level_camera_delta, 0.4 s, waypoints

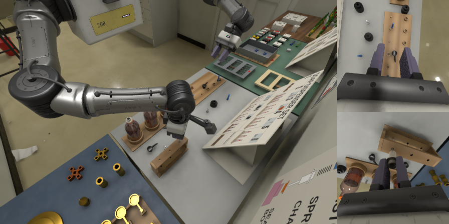R 20 464 278, 1 100 0, -29 0 -96, 16. L 216 401 643, -54 71 -45, -64 0 77, 32. Base. Camera 608, -3 78 63, 100 3 0

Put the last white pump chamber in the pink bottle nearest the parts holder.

R500495500500500500494 B500500500
